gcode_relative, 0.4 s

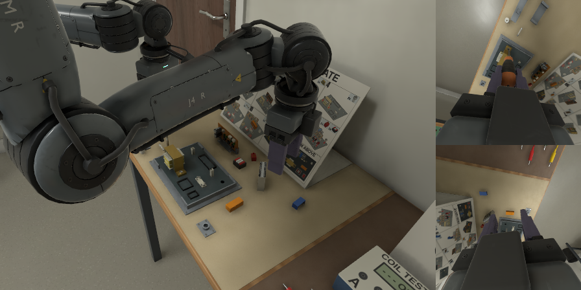R 399 -270 233, 0 0 -100, -94 -33 0, 52. L 311 79 204, 0 -1 -100, 95 31 0, 28. Base. Camera 47 -577 630, 43 65 -63, 84 -55 0

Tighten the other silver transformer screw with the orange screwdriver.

T2 G91 G1 X-1.2 Y0.6 Z-1.1 A0.2 B0.0 C-38.8 S0.0
